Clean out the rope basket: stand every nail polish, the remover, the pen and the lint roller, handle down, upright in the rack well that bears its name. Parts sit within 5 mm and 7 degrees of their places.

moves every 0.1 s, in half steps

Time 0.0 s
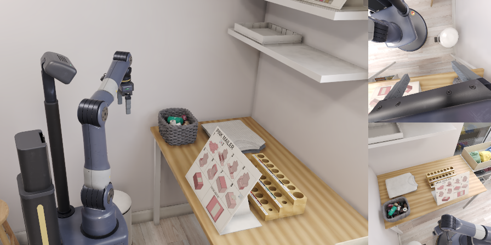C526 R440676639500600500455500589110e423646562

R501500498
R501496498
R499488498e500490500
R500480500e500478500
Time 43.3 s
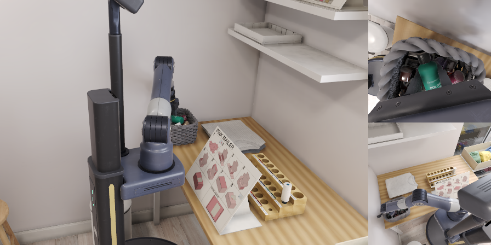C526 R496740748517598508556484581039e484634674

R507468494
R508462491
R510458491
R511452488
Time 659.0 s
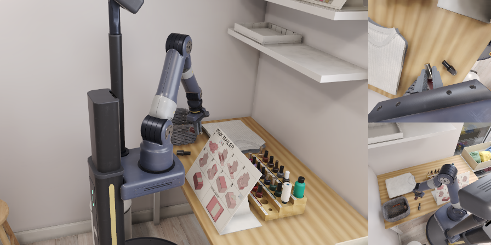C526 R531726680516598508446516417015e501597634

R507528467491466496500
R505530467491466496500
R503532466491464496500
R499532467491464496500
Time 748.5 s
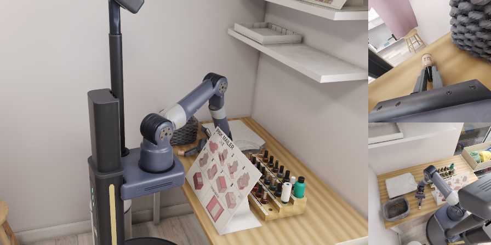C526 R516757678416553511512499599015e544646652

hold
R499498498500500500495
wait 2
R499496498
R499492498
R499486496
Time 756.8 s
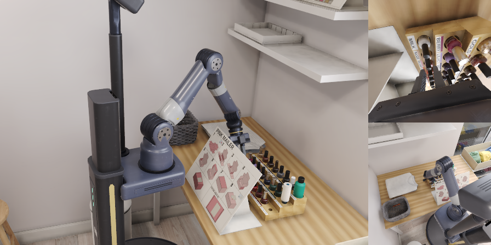C526 R582734629523585453589500545021e533612631

R495456505
R497470503
R500484500
R499492498
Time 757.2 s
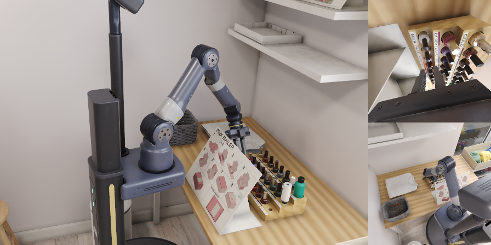C526 R582727630523585453589500545021e529608629

hold
hold
R500500500500500500504
R499500502500496500500
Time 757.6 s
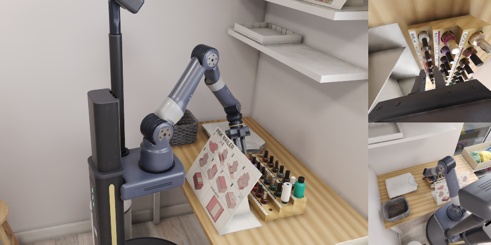C526 R582726630523585452589501545025e528608629

R498498507501492502500
R498496513498486507500
R498494521496478509503
R496496528497472511500
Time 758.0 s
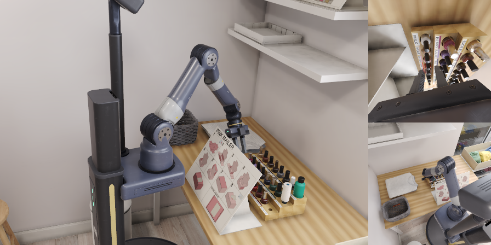C526 R581726633525585454584505554028e527607630

R495496533496468514503
R495496533494466514500
R495494533496466514503
R494494531496466514500
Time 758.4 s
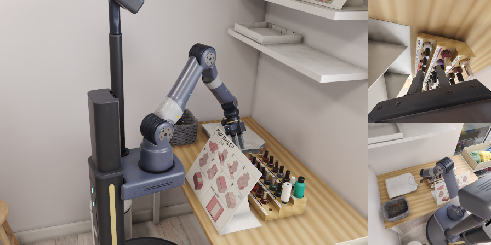C526 R580725641527586457567515573034e525607632

R492494531496466514504
R490496532495466512500
R490494532495466512503
R490494532493466512500
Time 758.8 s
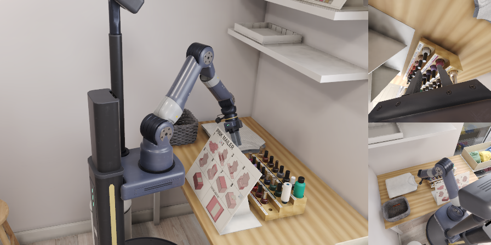C526 R579724648529587461544524587041e523607634

R492494531493466512503
R490494532495466512500
R490494532495466512504
R488494532495466512500
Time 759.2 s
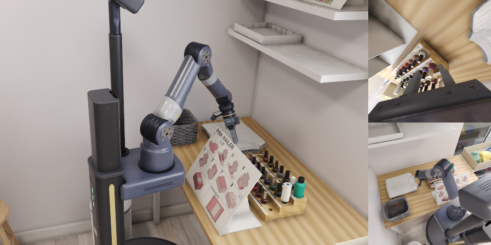C526 R577723656531588464518531593048e521607636

R488496532493466512503
R488494532493466510500
R487494533494466510503
R486492531494466510500
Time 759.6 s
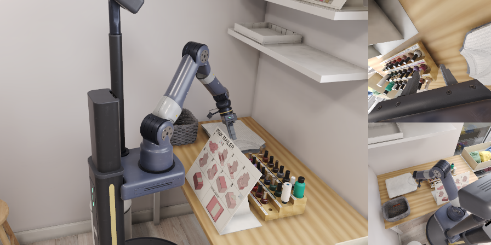C526 R574722663532589468490537592054e518607638

R486494531493466510504
R486494531493466510500
R486494531494466510503
R483492530494466510500
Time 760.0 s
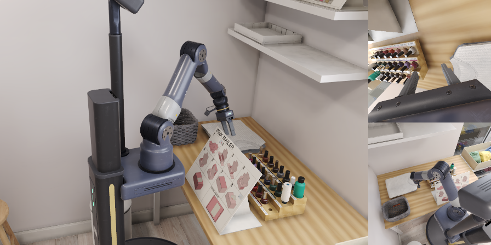C526 R571721671533590472464540584061e516607640

R483494530492466509503
R483494530492464509500
R483494530494464508503
R482492530494466508500
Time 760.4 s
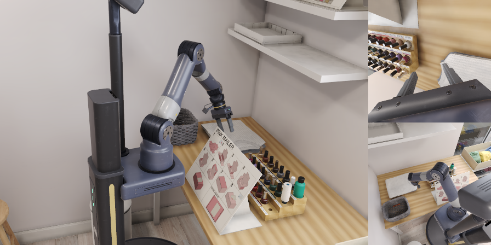C526 R568720678535591476440541568067e513607642

R479494529492466509504
R481494528492466509500
R481492528494466508503
R481492528494466508500
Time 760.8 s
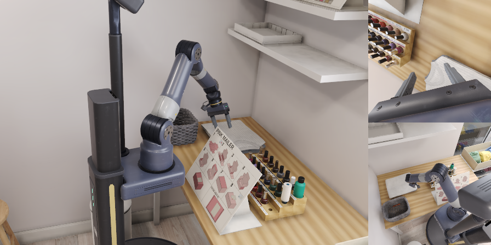C526 R563718685535592480422540548074e511607643

R479492529493464506503
R477494527493464506500
R476494526493466506503
R477492527491466507500
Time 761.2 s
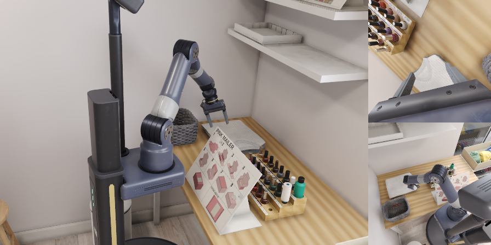C526 R558717691535592484410538523080e508606645

R479492527491464507504
R479494527493464506500
R477494527493464506503
R474494526493464504500
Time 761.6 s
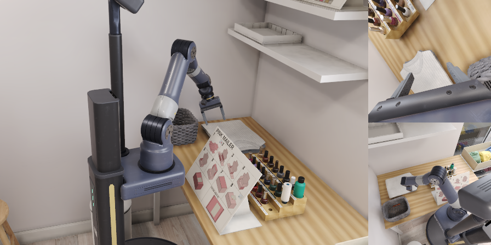C526 R553716698535593488406534495087e506607646

R476494526493466504503
R476496526493466504500
R475498528493464504503
R474498526493464504500
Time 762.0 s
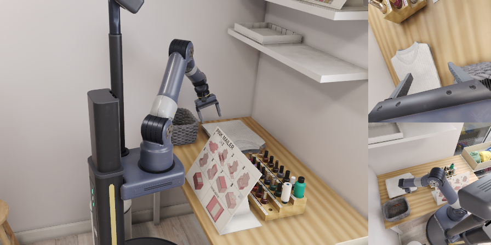C526 R548715704535593492410530468093e503607648

R472498527493464504500
R472500527493464504500
R472500527493466504500
R472500527493466504500
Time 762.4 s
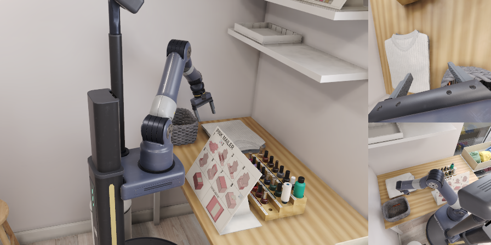C526 R542715711534594495422525443093e500608650

R472502527493464504504
R472502527493464504500
R472504525492464502497
R470506525492464502500
